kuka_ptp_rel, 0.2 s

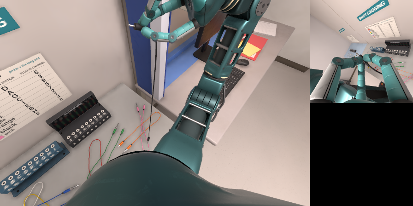R joints 41 63 95 144 -87 152, 398 -53 1576, -1 95 -32, 26 -31 -91, 4, tips 0 -4 146, 12 7 151, -11 7 151. Torso joints 845. Base. Camera 100 -14 1728, 55 -11 -83, -20 -98 0

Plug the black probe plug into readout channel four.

PTP_REL {A1 1.19, A2 5.19, A3 -4.59, A4 1.33, A5 1.17, A6 -0.14}
GRIP(0.0)
